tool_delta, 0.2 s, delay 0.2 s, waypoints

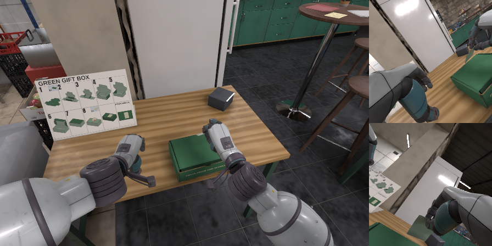R 83 535 519, -22 58 78, -16 -82 56, 0, tips 22 49 152, 30 64 154, 6 66 153. L -168 547 407, -1 94 34, 3 34 -94, 57, tips 21 -19 153, 30 -97 155, 6 -97 154. Base. Camera 1505, -1 68 73, 100 1 0

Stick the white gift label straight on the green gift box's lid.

R505474517t501511496i500494498m500497499 L500500500500500500501t500500500i500500500m500499500 B500500500
